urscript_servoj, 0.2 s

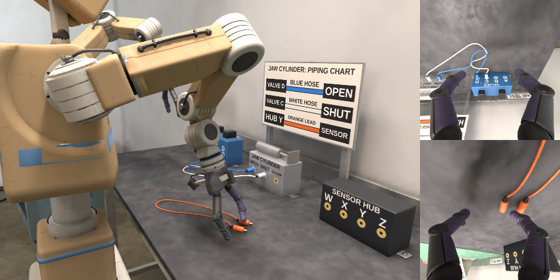R joints 112 12 -134 125 -69 -11 163, 347 -282 33, 21 -33 -92, 84 54 0, 76, tips 0 -46 146, 0 46 146. L joints 137 34 -118 113 -72 22 75, 409 262 230, 21 0 -98, 0 100 0, 92, tips 0 54 146, 0 -54 147. Torso joints 479. Base. Camera -38 -859 426, 46 85 -25, 88 -48 1
servoj([1.9481, 0.2180, -2.3386, 2.1743, -1.2011, -0.1976, 2.8447]) # right
rq_move(102) # right
set_thumb([0.000, -0.046, 0.146]) # right
set_index([0.000, 0.046, 0.146]) # right
servoj([2.3949, 0.6021, -2.0650, 1.9674, -1.2545, 0.3821, 1.3095]) # left
rq_move(69) # left
set_thumb([0.000, 0.054, 0.146]) # left
set_index([0.000, -0.054, 0.147]) # left
set_torso([0.479])
set_base([0.000, 0.000, 0.0000])

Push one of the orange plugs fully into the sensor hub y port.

servoj([1.9300, 0.2114, -2.3434, 2.1662, -1.1986, -0.2121, 2.8482]) # right
set_thumb([0.000, -0.046, 0.147]) # right
set_index([0.000, 0.046, 0.147]) # right
rq_move(68) # left
set_thumb([0.000, 0.055, 0.146]) # left
